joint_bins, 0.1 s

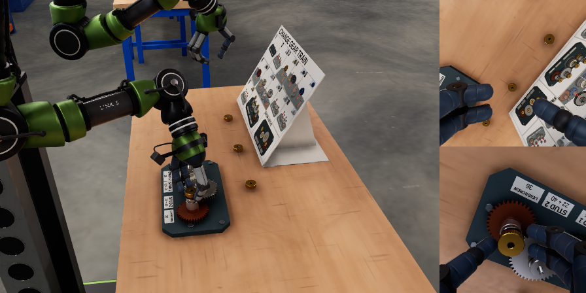R joints -30 -20 111 -40 -90 -92, 331 -159 85, -1 0 -100, -52 85 0, 32, tips 0 -26 145, 12 24 146, -12 24 146. L joints -11 -10 131 -26 -89 -145, 418 202 252, 0 0 -100, 85 52 0, 38, tips 0 28 130, 12 -27 130, -12 -27 131. Torso joints 845. Base. Camera 327 -951 698, 8 84 -53, 99 -10 -2

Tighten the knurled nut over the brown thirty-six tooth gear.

135 122 132 139 154 95 67 128 128 128 128 128 128 128 128 128 128 128 128 128 128 128 75 128 128 128 128 128 128 128 128 128 128 128 128 128
